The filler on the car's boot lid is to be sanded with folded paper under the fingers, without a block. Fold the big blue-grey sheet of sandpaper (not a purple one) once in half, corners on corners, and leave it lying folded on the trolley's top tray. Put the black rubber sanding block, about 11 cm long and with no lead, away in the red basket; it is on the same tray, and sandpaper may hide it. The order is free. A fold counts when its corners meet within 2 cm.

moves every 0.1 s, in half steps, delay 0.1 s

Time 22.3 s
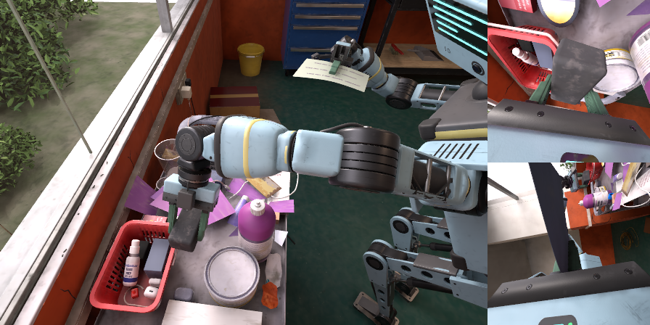C545 R569598447458497409496600499002e657640486 L464636325479588457596512477058e547576323

L412502440518514524500
L410502440517514526500
L415502443517512526500
L448500461511508516500
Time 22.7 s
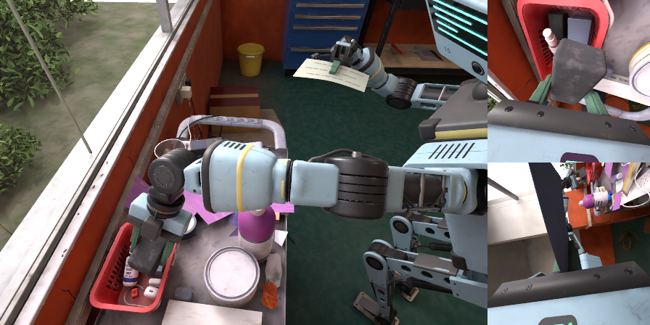C545 R569598447458497409496600499002e657640486 L445636312460587472590532471058e543587320

L480500486
hold
hold
hold
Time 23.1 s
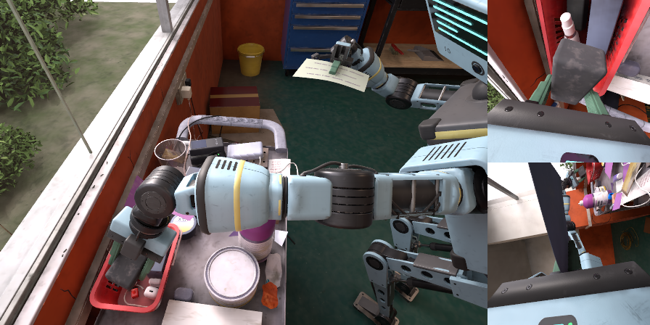C545 R569598447458497409496600499002e657640486 L441636309455586476588537470058e542589320

L500498500
L500510500504502499500
L496536499513506498500
L495554495517506497500
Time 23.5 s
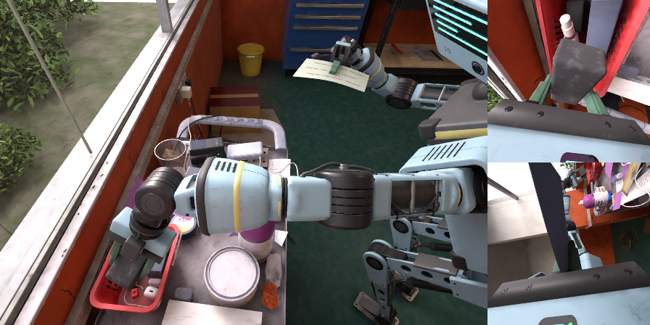C545 R569598447458497409496600499002e657640486 L440640309455587480587538469058e542591319

L495554495517506497500
L496544499511504498500
L498538502506502499500
L500526502
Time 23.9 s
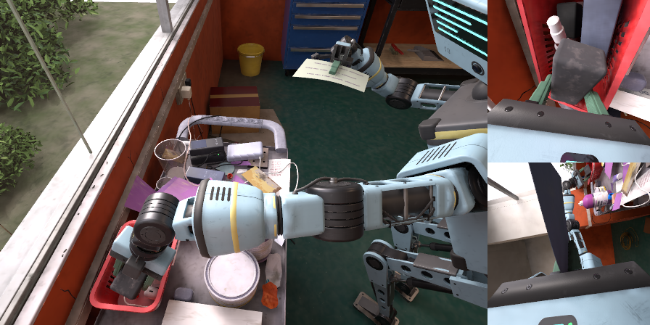C545 R569598447458497409496600499002e657640486 L439650309456589489587539470058e540598319

L500512500
hold
hold
hold
L500500500500500500514
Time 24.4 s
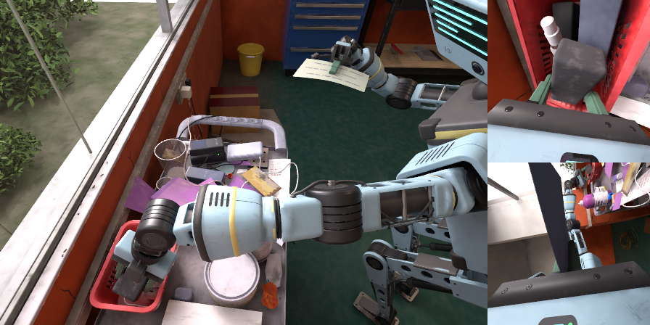C545 R569598447458497409496600499002e657640486 L439652309456589490587539470058e540599319

L500500500500500500512
hold
hold
L506482501
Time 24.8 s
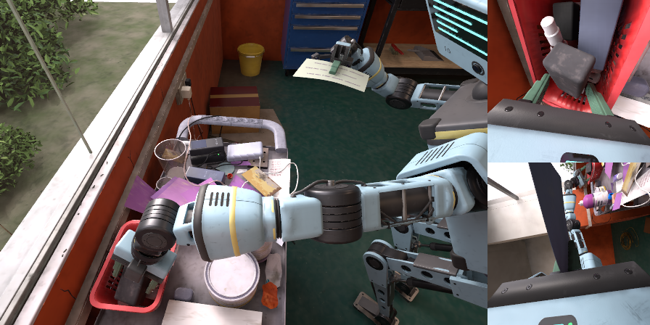C545 R569598447458497409496600499002e657640486 L439652309456589490587539470070e540599319

L517448505
L529430518502502498500e526452458
L537434532507502495504e528462459
L541456551512504492500e523470468
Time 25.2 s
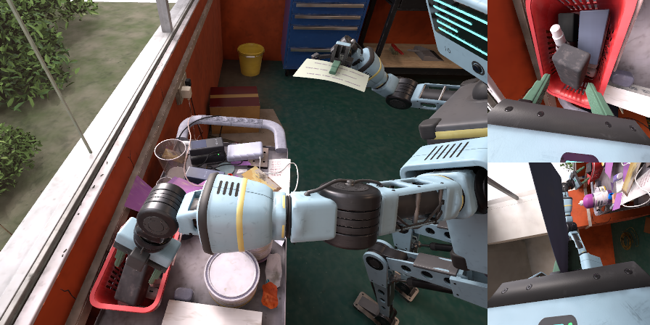C545 R569598447458497409495600499002e657640486 L445640313457590492587539470073e545591312

L547476574516506489500
L554490590521506486503
L558498601525506485500
L561502604528508483503
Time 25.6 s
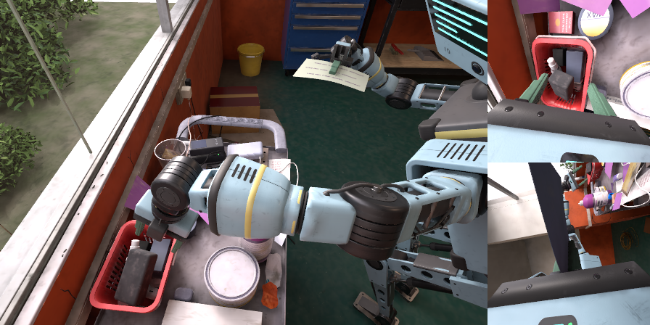C545 R569598447458497409496600499002e657640486 L456636331465594507589535472077e549587306

L563500604528508483500
L564496602528508483503
L566496602528508483500
L568494601528508483503
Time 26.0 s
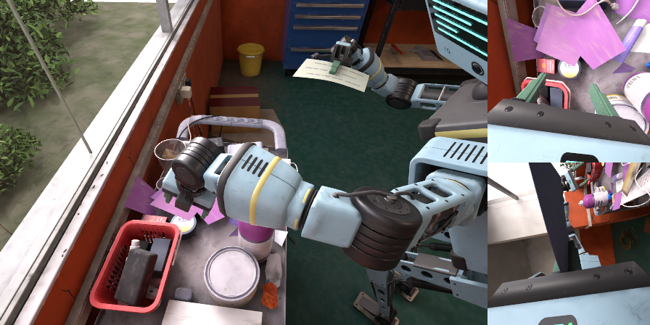C545 R569598447458497409496600499002e657640486 L469636353477594527591530473083e551587303

L570492601528510483500
L572490600528510483503
L573488596528508483500
L575484594530508483503
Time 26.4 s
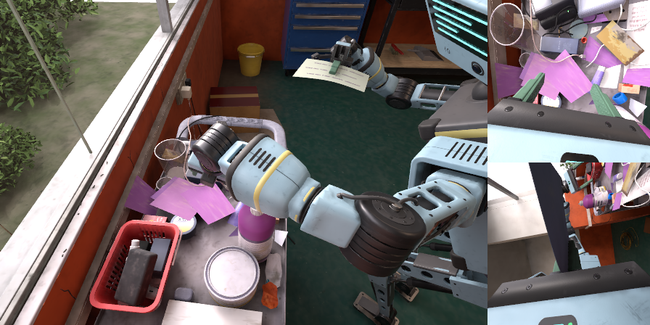C545 R569598447458497409496600499002e657640486 L485633374491588546593524472089e551588302

L578482591530508483500
L580480589530508481503
L583478587530510481500
L582476583530510481503
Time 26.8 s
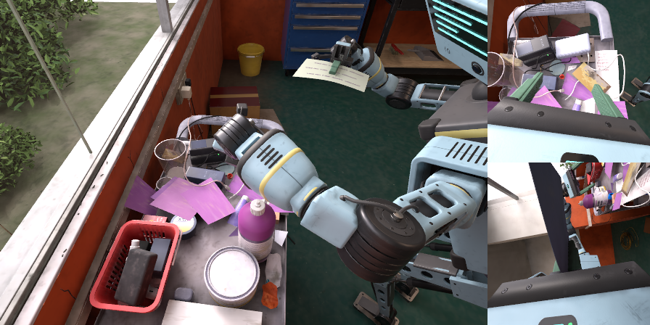C545 R569598447458497409496600499002e657640486 L502629393504577564594519471095e551591300

L584474582532510482500
L587472578532510480500
L586470572532508480500
L587466568532508480500
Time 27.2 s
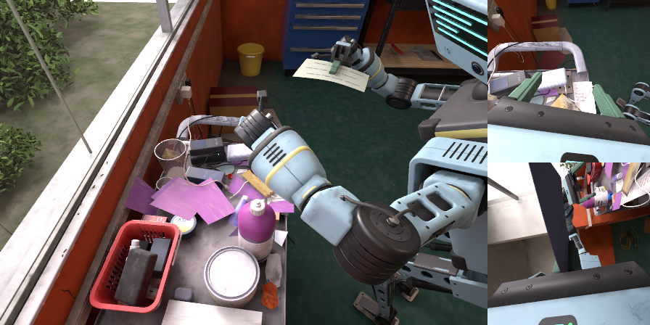C545 R569598447458497409496600499002e657640486 L520623409518559578594513468098e550593300

L588466562532510482500
L587466556534510482505
L587464547534510480500
L582464540532510480497
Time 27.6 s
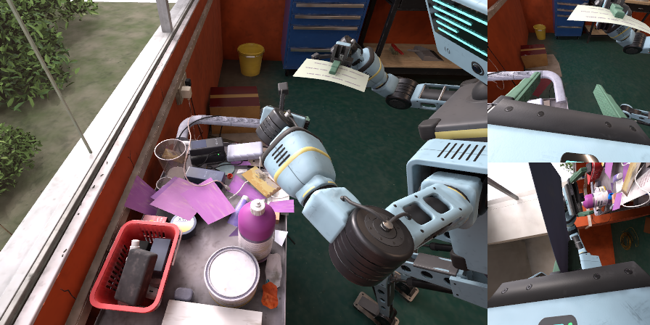C545 R569598447458497409496600499002e657640486 L539615421531536588593508464103e549596301

L581464534532510480500
L580464530534510480500
L579464525534510480500
L558474517525506485500
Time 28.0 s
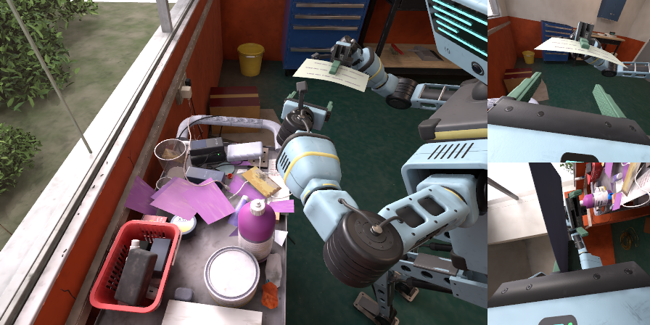C545 R569598447458497409496600499002e657640486 L557607428541509591591504458100e547601302

L527488507
hold
hold
L500500500
L513500519
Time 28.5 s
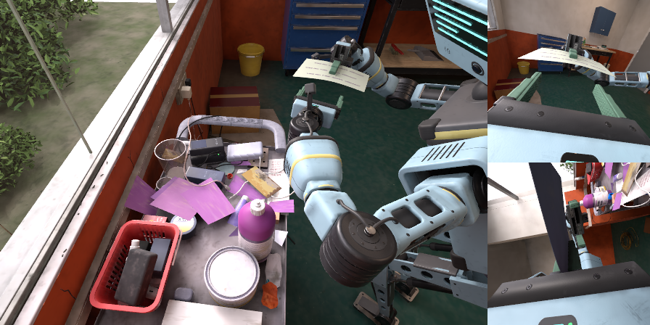C545 R569598447458497409496600499002e657640486 L560606429542503591591504458100e547602303

L537500550
L551500573500502498500
L550498579
L538492568
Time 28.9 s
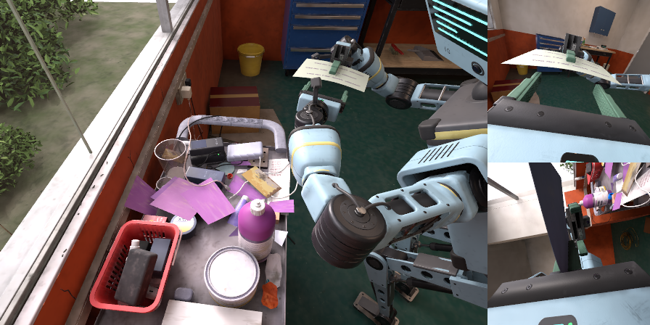C545 R569598447458497409496600499002e656640486 L568606440543503590590503457100e542598316

L530482555
L519470536500498500503
L509456518
L503446505502500500494
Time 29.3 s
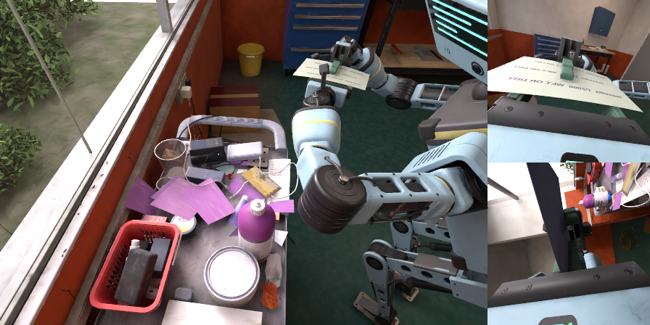C545 R569598447458497409496600499002e657640486 L573601451542503591591503458103e540593325

L502446500
L502454500500500500490
L502462500500500500490
L500476500500500500490
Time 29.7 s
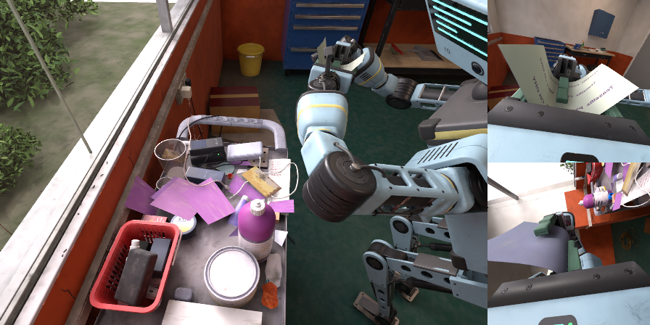C545 R569598447458497409495600499002e657640486 L574590451542503590590503457086e542586325

L500486500500500500490
L500494500500500500490
L500496500500500500490
L500496500500500500490
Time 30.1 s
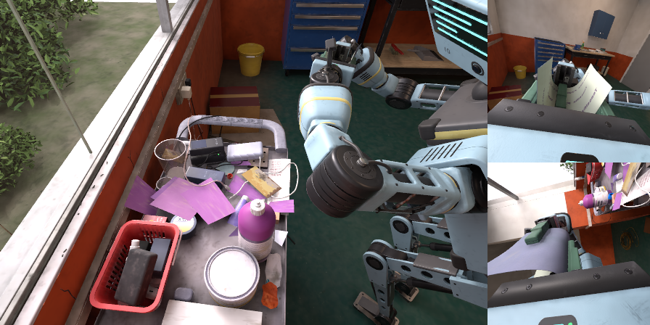C545 R569598447458497409496600499002e657640486 L574588451542503590590503457066e543585325

L500494500500500500490
L500494500500500500490
L500494500500500500490
L500496500500500500490
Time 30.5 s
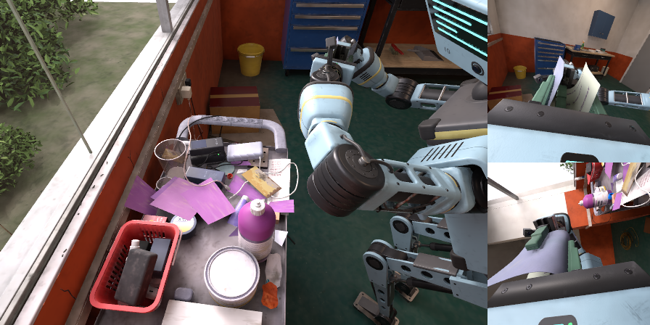C545 R569598447458497409496600499002e657640486 L574587451542503590590503457047e543584325

L500498500500500500490
L500500500500500500490
L500500500500500500490
L500500500500500500490
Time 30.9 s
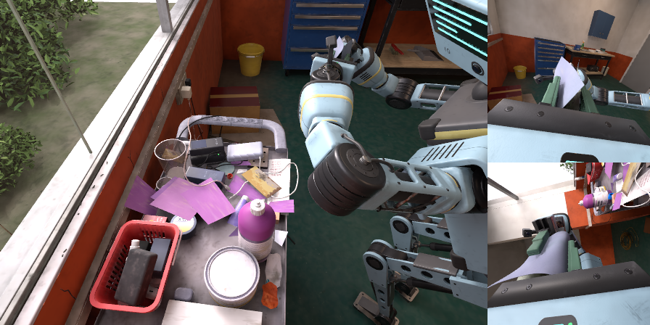C545 R569598447458497409496600499002e657640486 L574586451542503590590503457027e543584325

L500500500500500500490
L500500500500500500490
L500500500500500500491
L500500500500500500493
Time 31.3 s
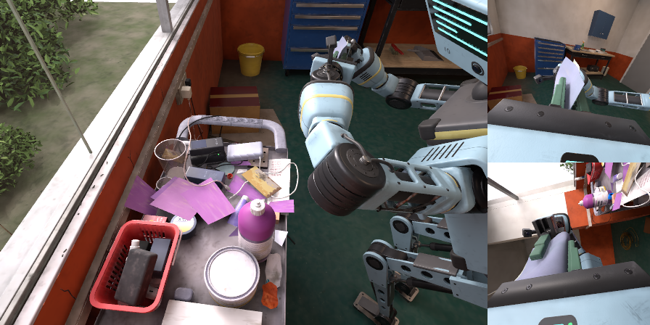C545 R569598447458497409496600499002e657640486 L574586451542503591590503458007e543584325

hold
hold
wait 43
L502498500
L502496500
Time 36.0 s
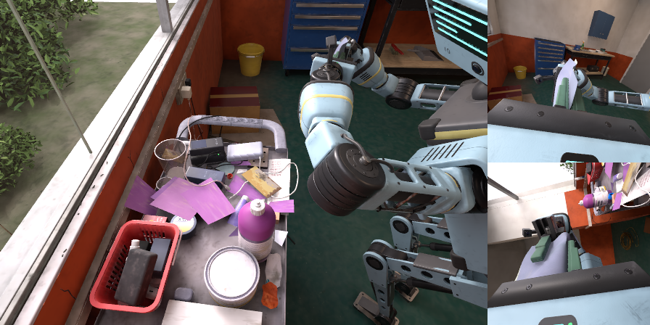C545 R569598447458497409495600499002e657640486 L574586451542503591590503458004e543584325

hold
hold
hold
R498500500500502498514
R498498500500502498507
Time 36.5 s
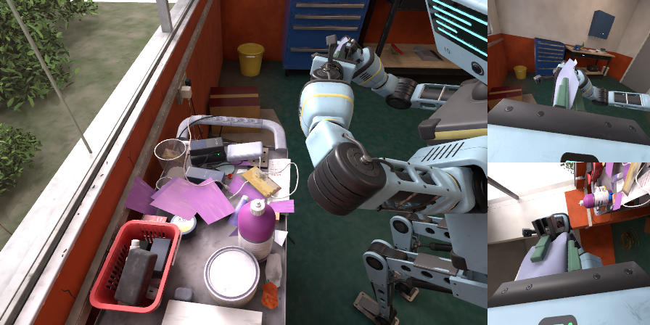C545 R569598447458497409495600499004e657640486 L574586451542503591590503458004e543583325

hold
hold
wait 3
R513500527
R523502549
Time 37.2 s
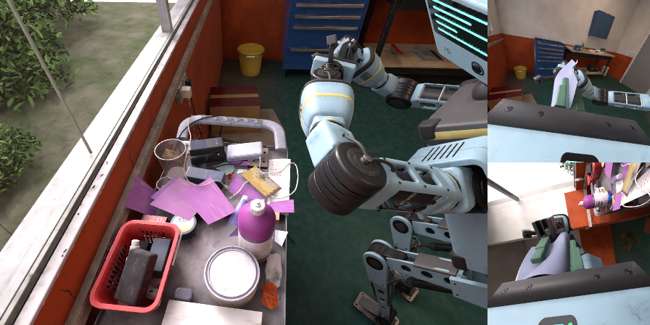C545 R569598447458497409496600499008e657640487 L574586451542503591590503458003e543583325

R519502540500500500497 L500500502500500500495
R508500514
R500500500500500500505 L496498497
hold
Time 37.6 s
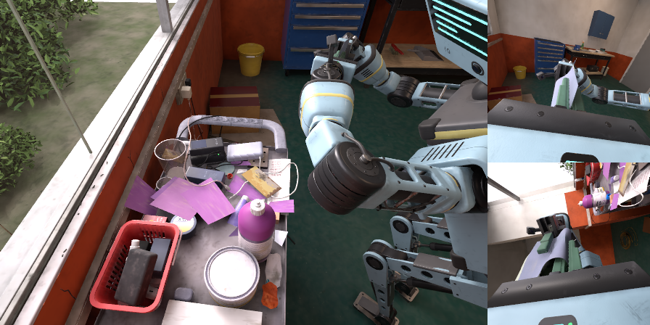C545 R572598454458497409496600499003e659640489 L574586451543503590590503457002e543583325

hold
hold
R500500500
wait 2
R513500529
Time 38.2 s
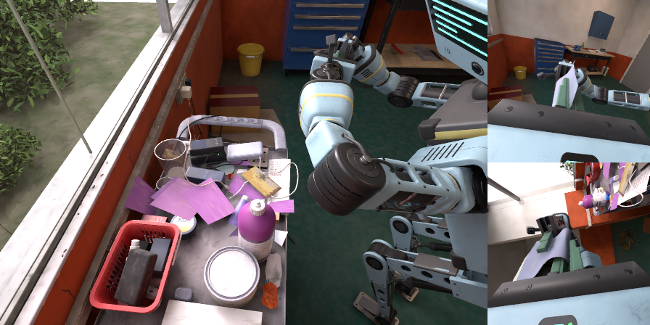C545 R572598454457497410496600499007e659640489 L574586451542503590590503457002e543583325

R527502558
R535502574
R530502567503500507514 L502502500
R519500540519500540500
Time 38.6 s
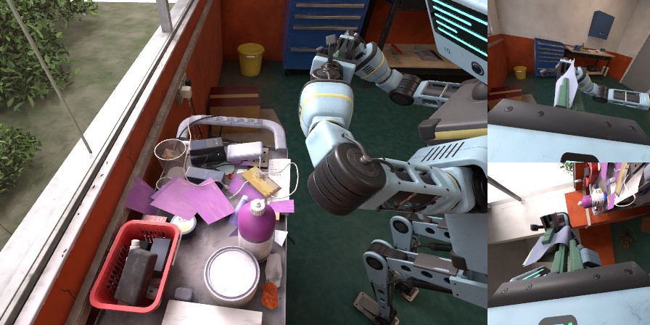C545 R578598465457497410495600499007e664638493 L574586451542503591590503458002e543583325

R506500511535500574521 L500500500
R500502500543502592500
R498500500545502594514e486514479
R500500500545502594500
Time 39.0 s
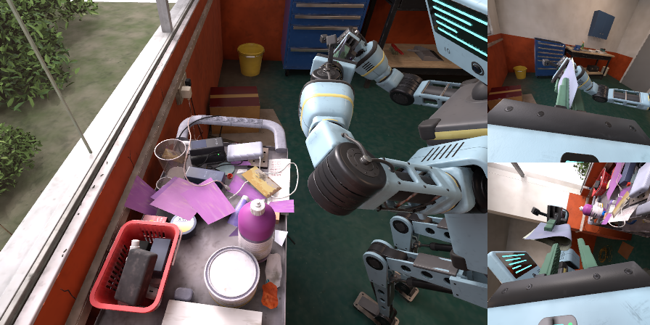C545 R579599469458497409445580523041e662640491 L574586451542503590590503457002e543583325

R498500498542502596514
R500500498544502596500
R500500500542504588500
R498502498525502558500
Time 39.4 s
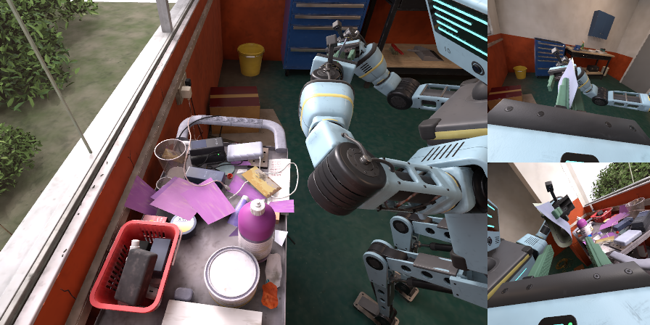C545 R579599469458497409410515542062e659642488 L574586451542503590590503457002e543583325

R497506493508500520500
R497504495502500502500
R498502498500500500505
hold
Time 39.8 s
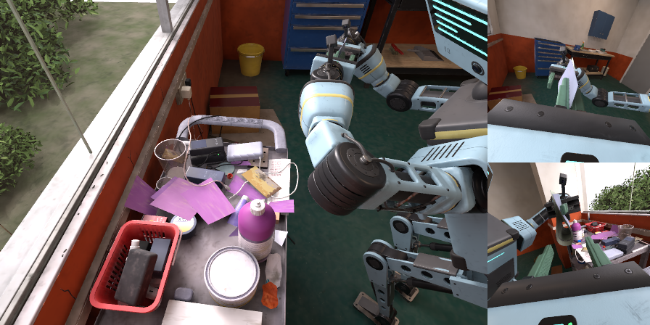C545 R579599468458497409410496543062e659643487 L574586451542503590590503457002e543583325

R500500500500500500497
hold
hold
hold
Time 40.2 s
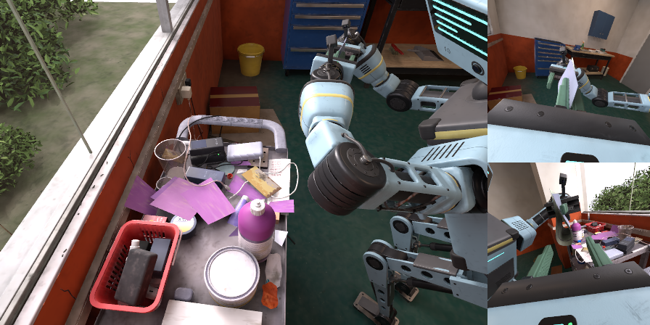C545 R579599468458497409410496542064e659643487 L574586451542503590590503457002e543583325

R491500472500500500497
R482500444500500500504
R477500430
R480500437
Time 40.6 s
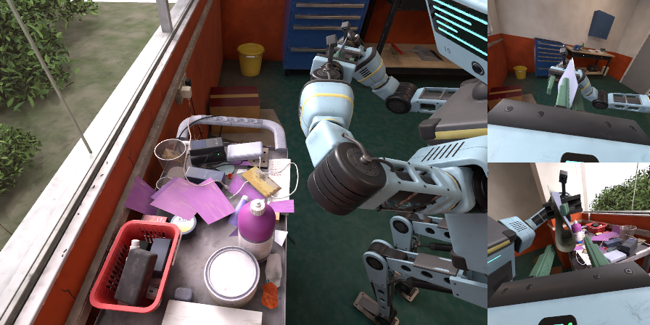C545 R575599458458497409410496542058e657645484 L574586451542503590590503457002e543583325

R489500463
R496500487
hold
R500500502500500500460
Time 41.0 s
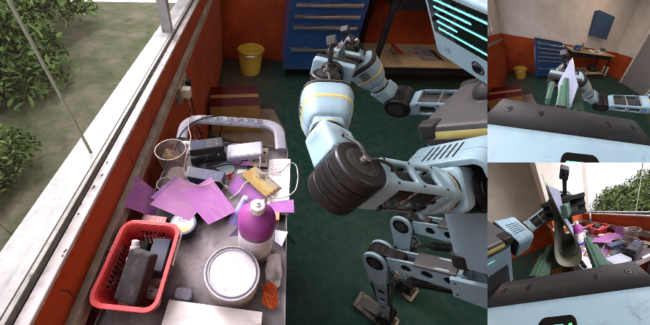C545 R574599453458497409410496542058e656646482 L574586451542503590590503457002e543583325

R500500500500500500460
R500500500500500500460
R500500500500500500463
hold
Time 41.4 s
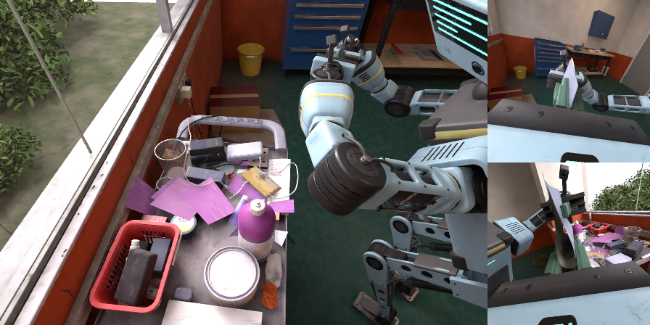C545 R574600454458497409410496542011e656646482 L574585451542503591590503457002e543583325

hold
hold
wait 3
L500500500500500500540
L500500500500500500540
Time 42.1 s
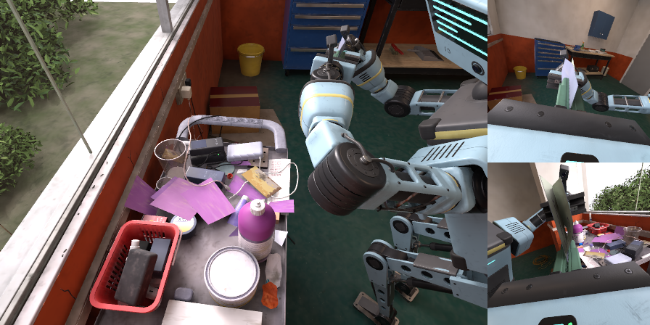C545 R574599454458497409410496542002e656646482 L574586451542503590590503457002e543583325

L500500500500500500540
L500500500500500500527
hold
hold
